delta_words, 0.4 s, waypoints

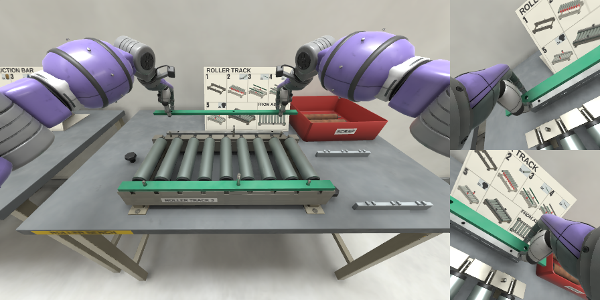R 210 246 545, 0 100 0, 0 0 100, 10, tips 15 31 124, 15 66 125, 6 45 63, -10 42 56. L -209 246 543, 0 100 1, 0 1 -100, 11, tips 15 -29 124, 15 -64 125, 6 -44 63, -10 -42 56. Base. Head 0 39. Camera 1205, 0 63 78, 100 0 0

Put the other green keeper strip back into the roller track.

R up 6 near 58 tipaway 0 close 10t502516495i502484495m500500500r500500500 L up 7 near 58 tipaway 0 close 11t501484495i502516495m500500500r500500500 B500500500
